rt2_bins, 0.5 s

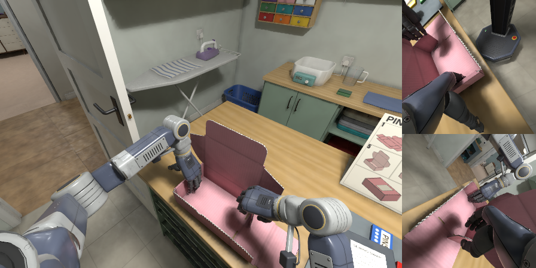R 420 -61 939, 29 -3 -96, 29 95 6, 30, tips 15 22 123, 21 67 125, 4 66 124, -13 71 123, -28 75 109. L 520 202 893, 19 40 -90, 38 81 44, 96, tips 15 12 123, 21 -106 124, 5 -105 126, -12 -107 121, -26 -95 106. Base. Head 14 40. Camera 112 19 1488, 74 19 -65, 24 -97 0

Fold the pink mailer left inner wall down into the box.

0 119 162 144 170 126 74 145 128 131 128 128 129 128 128 132 128 128 131 128 128 128 128 128 128 128 128 128 128 0 128 128 128 128 128 128 127 128 127 128 128 128 128 129 128 128 128 128 128 128
